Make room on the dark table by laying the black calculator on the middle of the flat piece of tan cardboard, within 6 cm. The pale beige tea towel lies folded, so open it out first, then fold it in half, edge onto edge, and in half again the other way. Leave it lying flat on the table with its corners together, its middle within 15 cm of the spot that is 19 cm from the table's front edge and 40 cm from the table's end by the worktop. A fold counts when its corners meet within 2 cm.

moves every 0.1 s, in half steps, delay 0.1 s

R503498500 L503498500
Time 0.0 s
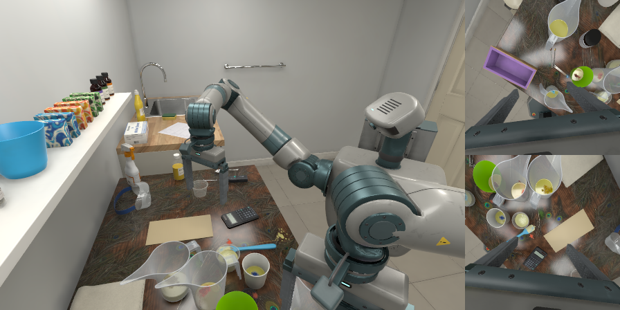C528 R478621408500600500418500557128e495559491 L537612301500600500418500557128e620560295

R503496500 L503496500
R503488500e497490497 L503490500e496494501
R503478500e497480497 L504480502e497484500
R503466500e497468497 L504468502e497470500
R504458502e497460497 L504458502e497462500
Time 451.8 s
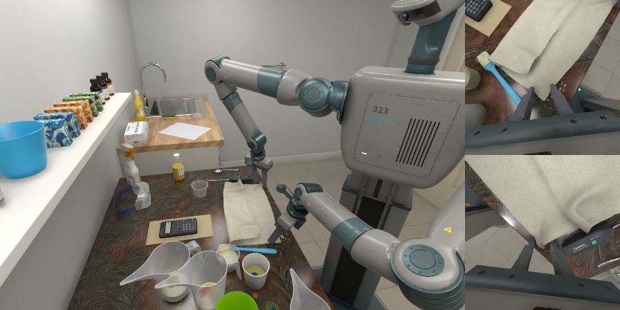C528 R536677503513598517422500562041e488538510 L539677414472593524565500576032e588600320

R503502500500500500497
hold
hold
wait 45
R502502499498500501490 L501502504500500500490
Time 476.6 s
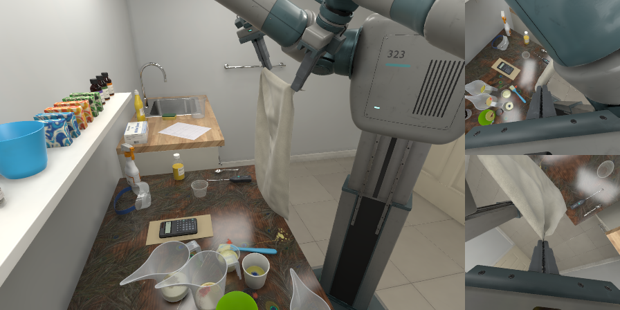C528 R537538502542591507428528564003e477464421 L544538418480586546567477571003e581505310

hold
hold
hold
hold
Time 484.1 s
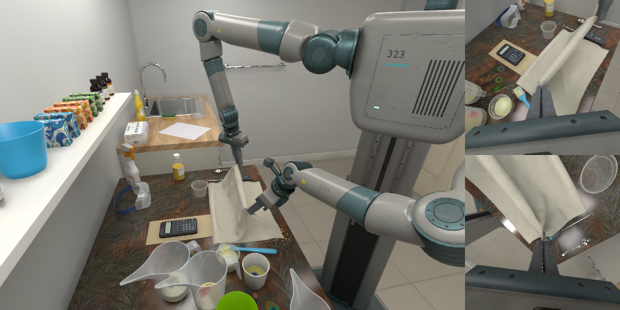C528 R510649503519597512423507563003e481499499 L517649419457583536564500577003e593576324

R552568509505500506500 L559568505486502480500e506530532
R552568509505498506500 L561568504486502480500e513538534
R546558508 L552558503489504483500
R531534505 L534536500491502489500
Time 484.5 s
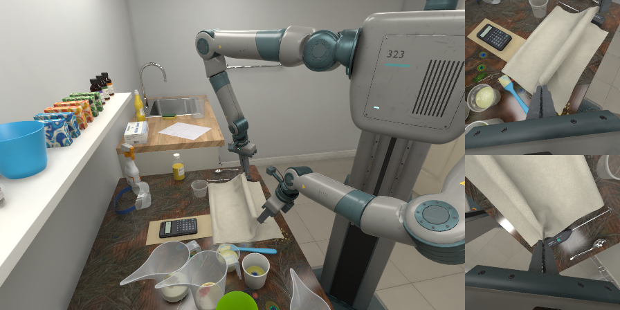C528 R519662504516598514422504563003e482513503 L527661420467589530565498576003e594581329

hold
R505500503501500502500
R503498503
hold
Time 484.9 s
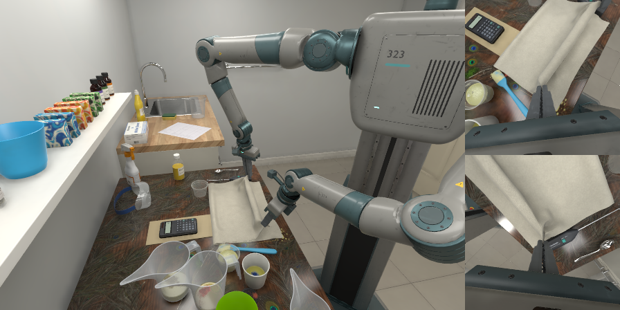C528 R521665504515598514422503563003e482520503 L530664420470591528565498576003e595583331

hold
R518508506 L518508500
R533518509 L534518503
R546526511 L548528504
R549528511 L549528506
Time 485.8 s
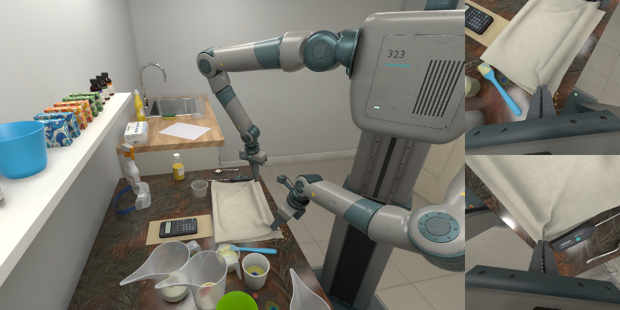C528 R531672506515598514422503563003e482531502 L539671421470591528565498576003e601589331

R515518506
L509508498
hold
hold
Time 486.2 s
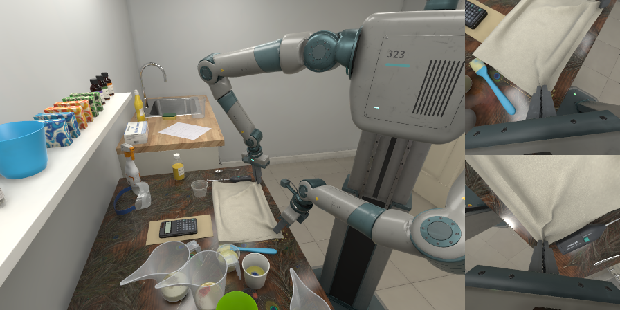C528 R533676506515598514422503562003e483536501 L542675422470591528565498576003e603591331

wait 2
R505496509
R509496514503500500510
R509496514503500500509
R506498508500500500511
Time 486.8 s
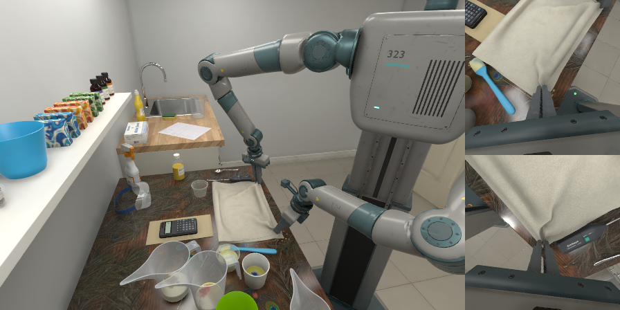C528 R534676507515598515422502562013e483536501 L542675421470591528565498576003e603591331

R504498502
R503494500
R505478503 L500498497
R507456505500500500507 L502498493
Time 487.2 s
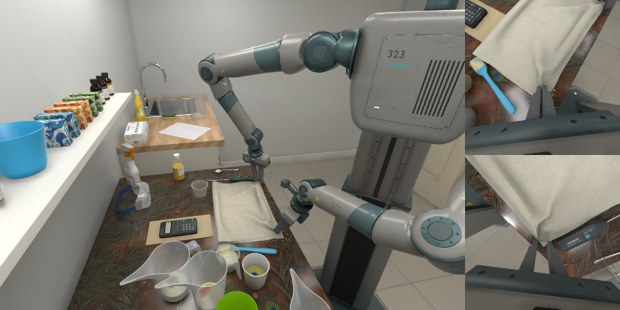C528 R534676508515598515422502562024e483536502 L542675421470591528565498576003e603591331

R497430497497496497500 L502498490
R483412483495492494506 L504498489500500500511
R466402466491486489500
R459400451490484488504 L503498495500500500514
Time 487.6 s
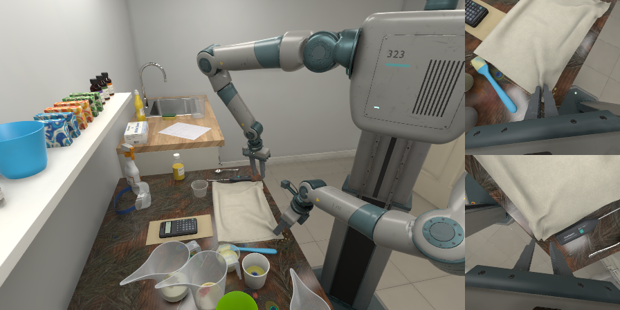C528 R534666507516598514421504561037e482526503 L542675420470591528565498576014e603591330

R451410439491482489500
R447422427489480493500 L504496499500500500503
R442442416490478498500 L509480495
R436456405490476501504 L514462491500500500509
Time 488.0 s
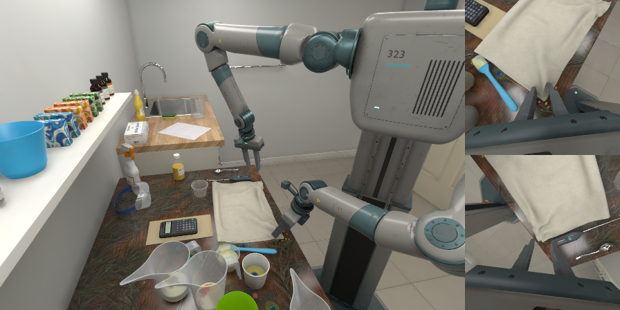C528 R525650498520597511415512552041e482506502 L542675419470591528565498576031e604591329

R436466397490474503500 L514442488e491476474
R434470394490474503500 L510428494500498503510e485470476
R434472394488474505500 L504418499
R434474394490474503504 L500414503498496501510
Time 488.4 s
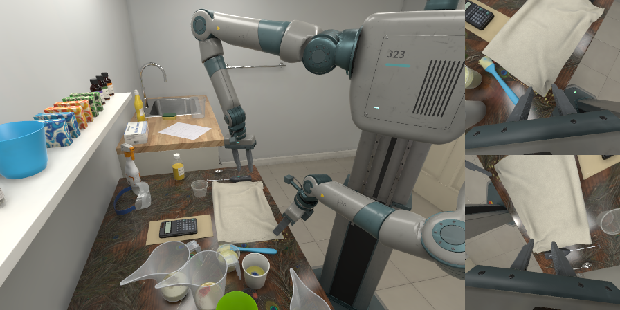C528 R514643480518598508408514538045e480498497 L544667418470591528565498576050e603588325

R437476391488474505500 L498412504
R438478390490472503500e491504486 L497410503498496501510
R444484387490472506500 L497410503
R450488385491472508505 L497414503498496501500
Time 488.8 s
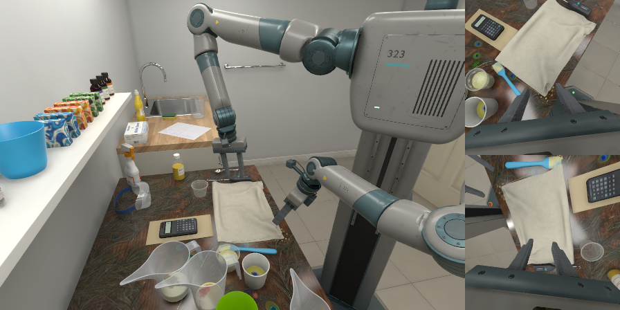C528 R503639464515599505404514524049e477496492 L544654418469591527564499577070e599582323

R458496381492472509500 L500438503
R463500379493472511503
R469506377495472512500
R472508374493470514500
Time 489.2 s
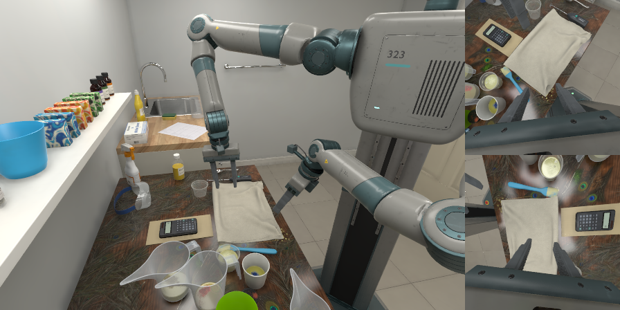C528 R493638441510599503401510504057e477507494 L543640418468591525562500578070e596578322

R474510373494470515503
R475510380496472514500
R483506415498482510500
R493502454
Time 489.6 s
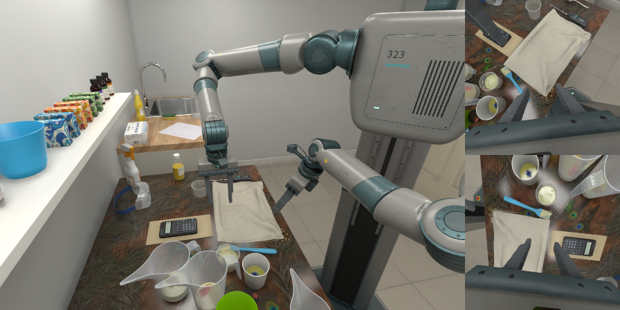C528 R489639422503600501401504488060e480537496 L543640418468591525562500578070e596578322

hold
hold
R503498503498500501500
R503498503
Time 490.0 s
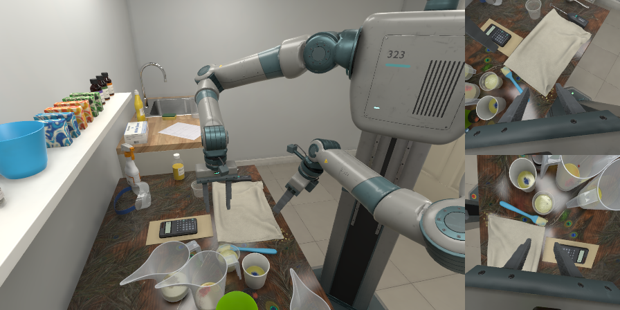C528 R487640413501600501402501482060e480546493 L543640418468591525562500578070e596578322

hold
hold
hold
hold
R518494543500508500497 L487534516502500506478
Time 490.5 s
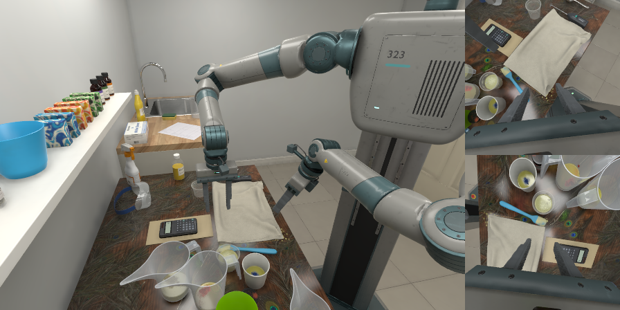C528 R487640414500600500402500482060e480545494 L543640418468591525562500578070e596578322

R530490585500518500495 L470568530506498510460e515538530
R540488618501526502500 L460596542509498514467e523556546
R545486624498526501500 L458600546510498515477e526558549
R548486622500526500500 L458600543511496517500e531560552
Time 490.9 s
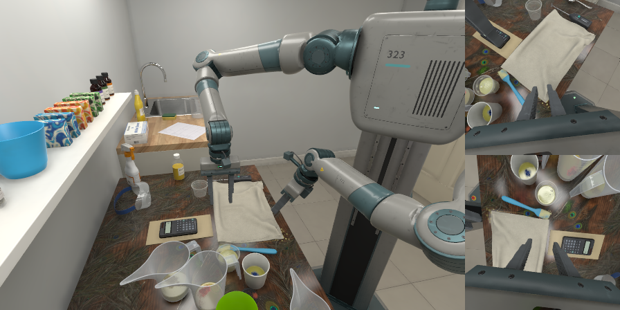C528 R490640425500600500400500491055e479529497 L539649422464589528561500579025e598583326

R548486622499526498495 L463598537511496517495
R548490619500528497500 L477586525
R551496619502528499500 L492572512506500508500
R555504618502528499500 L508552501
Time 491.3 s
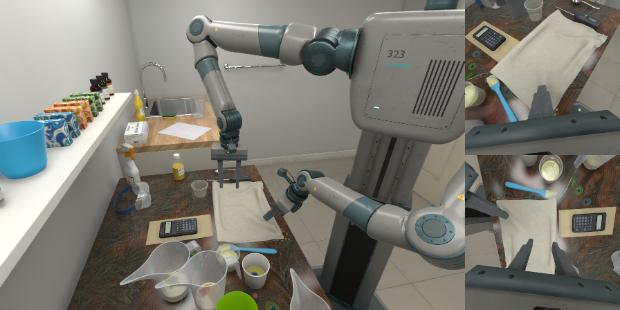C528 R498638446499600499400499507050e476503492 L532667429457584532560500580000e603593335

R558512616500528500500 L519536489
R561520613500530500500 L527518485
R566528609502530499500 L531506481
R567532608502530499500 L533500480
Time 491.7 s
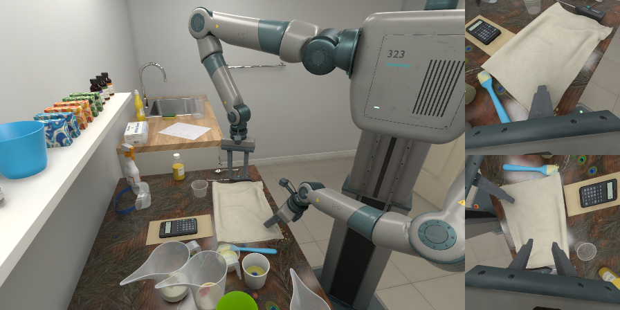C528 R506639463499600499402499521050e479498495 L533674428455583534560500580000e608597335

R569536607502530499500 L533498480
R570536605500530500500 L533498480e518502477
R570538605501530502500 L533498480e516500476
R569536604501530502500 L531494481e516498476
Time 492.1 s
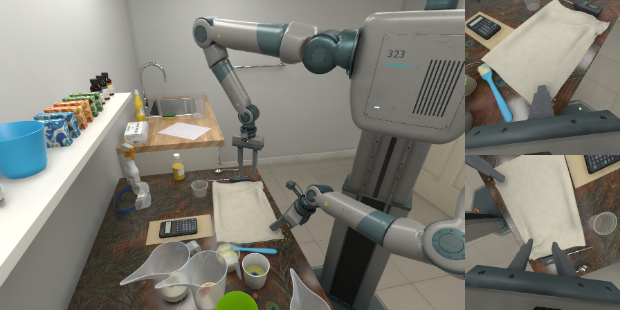C528 R518646484500600500409500541050e481504500 L539674425455583534560500580000e612598331

R565534599502528499500 L530488480e515498477
R546522571502520499500 L526474484e509494477
L521460485499500498530e499486477
L508446488494500492500e466466484
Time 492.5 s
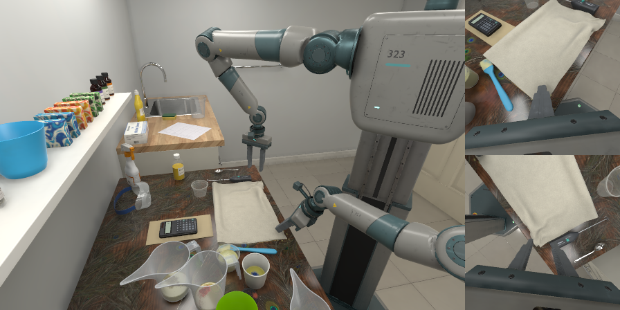C528 R529652501500600500417500555050e482515503 L544673421455583533560500580000e615598326

L498436488486502483540e431446496
L488430489481506477534
R501500502 L485430492480506473500
L490450495485506479500
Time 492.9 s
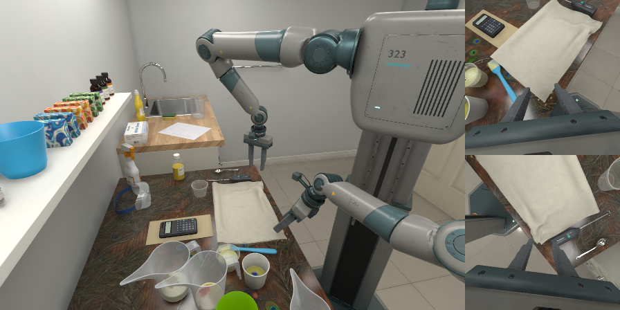C528 R530652502500600500418500557050e482515503 L544663419462588529561501579064e607590324

L497472500
hold
hold
hold
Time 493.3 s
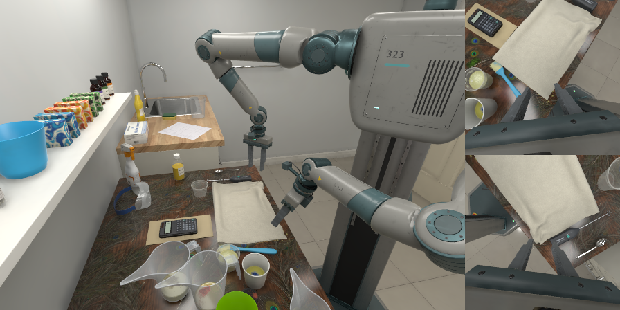C528 R529653503500600500417500556050e482515503 L543657418471593524563500578064e598583326

R503508485490488503494
R504518471483474504489
R508524459477464507500
R509524458475462508494 L503498500
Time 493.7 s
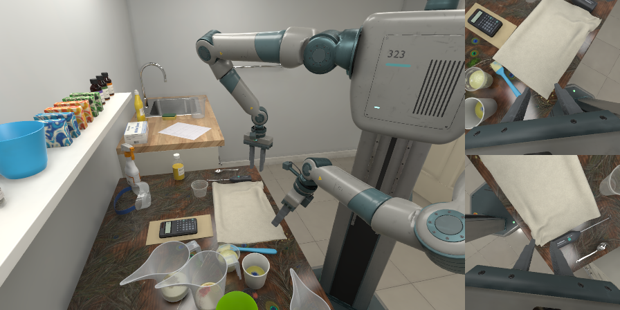C528 R530654500499600496414501551039e482517503 L543657418471593524563500578064e598583326

R511522457475462508500
R512522456474464506495
R509522455474464506500
R511522457474462506495
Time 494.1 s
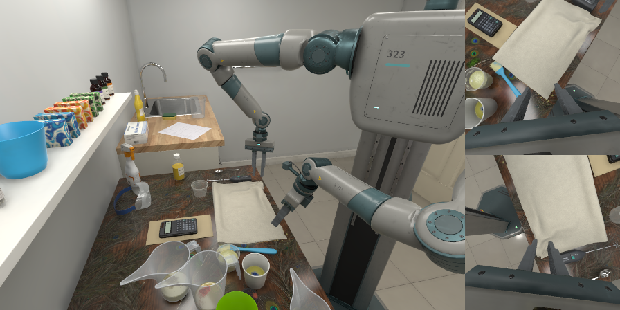C528 R531658493498598481405504530028e483524504 L543657418471593524563500578064e598583326

R509522458474462506500
R512522458474462506495
R511524460474464506500
R512528464477466507500
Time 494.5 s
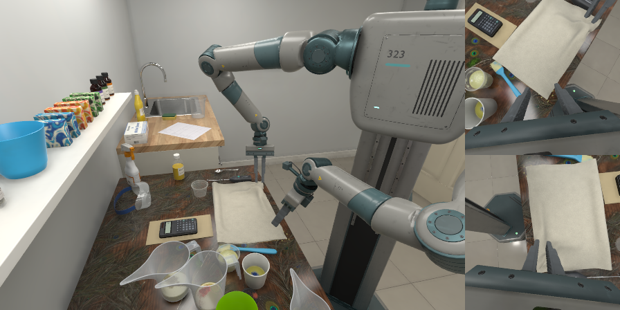C528 R532662485500594465400503507018e484530504 L543657418471593524563500578064e598583326

R508538472485476504500
R507546481
R504546492498498501500
R503542503
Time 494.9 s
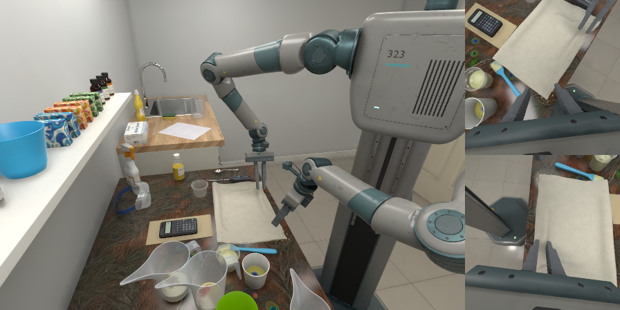C528 R534669480504590456400500491018e485537504 L543657418471593524563500578064e598583326

R500528518
R500514531
R501502541
R502498543
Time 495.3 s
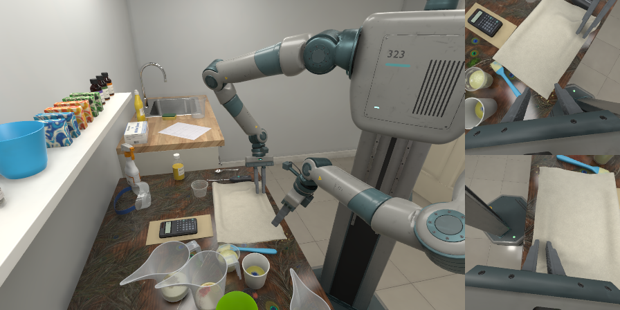C528 R533675482504590456400500491018e487543504 L543657418471593524563500578064e598583326

R501498544
R501498544
R502500546
R502500546
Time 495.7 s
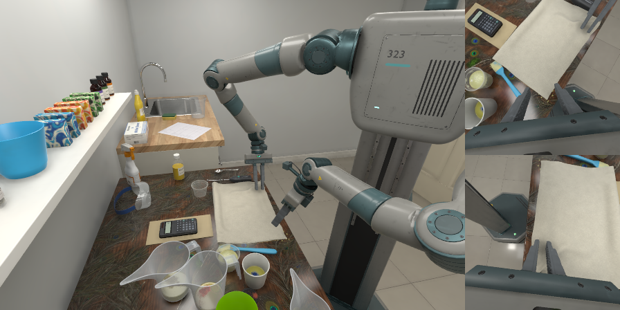C528 R533675490504590456400500491018e488543505 L543657418471593524563500578064e598583326

R502498546
R502496543
R500488537
R502476530500500500504
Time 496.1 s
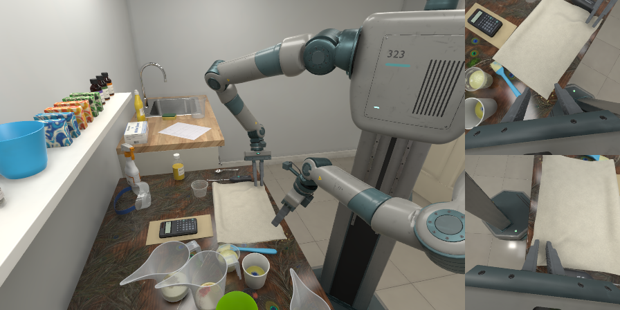C528 R533675497504590456400500491018e489544506 L543657418471593524563500578064e598583326

R500460521506500500500
R498450510511502501515
R492446499524504503500
R489446493534506503513
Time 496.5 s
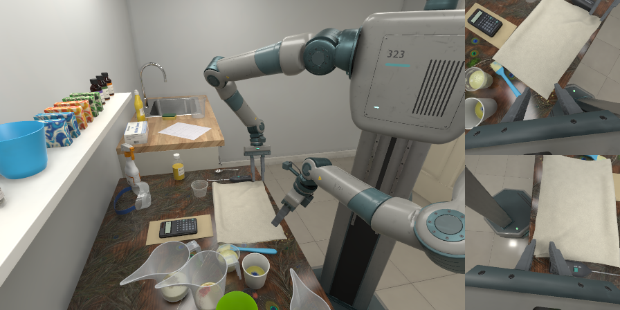C528 R533669501504591458400500491035e488539506 L543657418471593524563500578064e598583326

R489444491541508502500
R491444489544508502512
R491444489544508502500
R492446491543508501500
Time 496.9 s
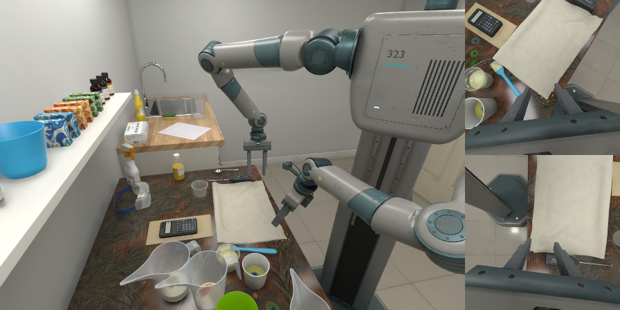C528 R530660500500598480400499496060e483524504 L543657418471593524563500578064e598583326

R498460494530506498500
hold
hold
R501498502
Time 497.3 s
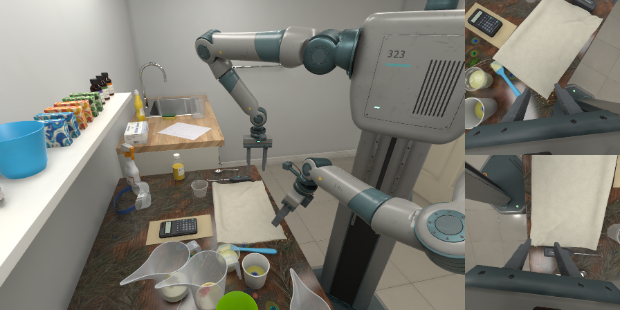C528 R529653499500600499400500499060e482516503 L543657418471593524563500578064e598583326

hold
R501500502498500501478
R497518497486504502500
R493540495471506503470
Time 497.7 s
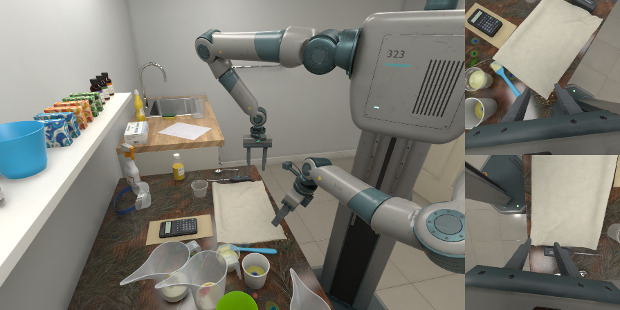C528 R529653499500600499400500500059e482515503 L543657418471593524563500578064e598583326

R492558494459510504500
R495562494454510502485
R499560496457510502500
R500556497463508500500
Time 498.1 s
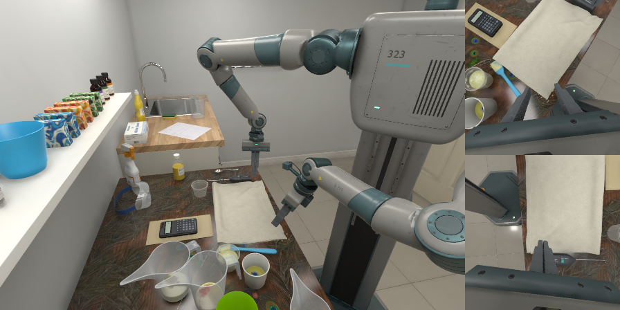C528 R527661498498598479400499504000e483525504 L543657418471593524563500578064e598583326

R506554500476506499500
R508550506
R514538514e512550498
R520526520500500503500
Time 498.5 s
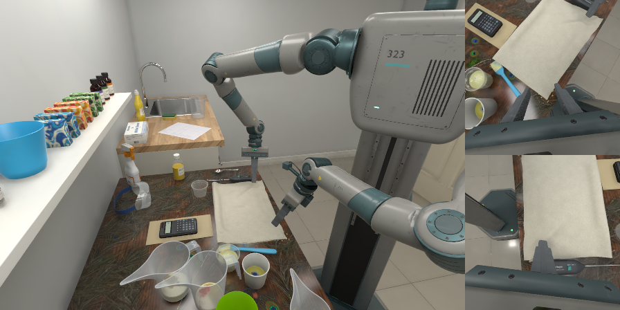C528 R527671498497593463400500508000e487538506 L543657418471593524563500578064e598583326

R525512523
R530504527
R533500527
R532498525
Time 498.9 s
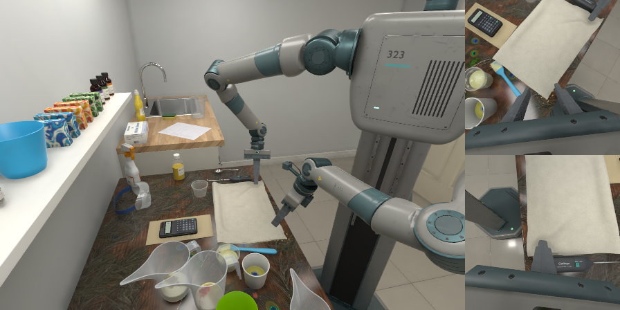C528 R531675502496593462400500508000e489544506 L543657418471593524563500578064e598583326

R526488522
R521476516
R512460505502500499500
R499448493504498499510
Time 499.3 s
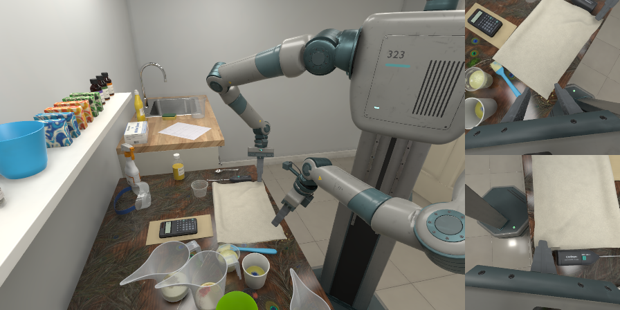C528 R535674505496593462400499508000e490545507 L543657418471593524563500578064e598583326

R474440472516496500500
R456438454526492499510
R443438438531490500500
R443438433531490500508
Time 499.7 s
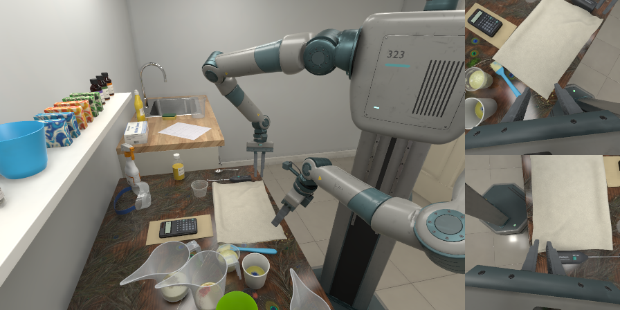C528 R533666504497595468400499507019e485533505 L543657418471593524563500578064e598583326

R446442433530490498500
R452448436527490498500
R454454436524490498506e487436475
R454460429520492499500e484450472
